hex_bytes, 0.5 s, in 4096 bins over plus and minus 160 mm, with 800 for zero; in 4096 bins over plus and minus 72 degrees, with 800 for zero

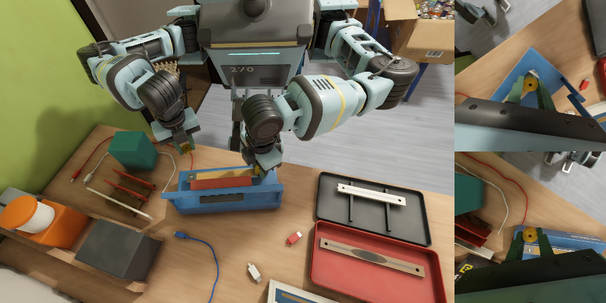R -177 495 356, 0 100 0, 91 0 41, 27. L 32 526 290, 0 100 0, 48 0 -88, 27. Camera 624, -9 82 56, 99 11 0

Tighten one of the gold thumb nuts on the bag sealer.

800800800800800800D848008008008008008009CB
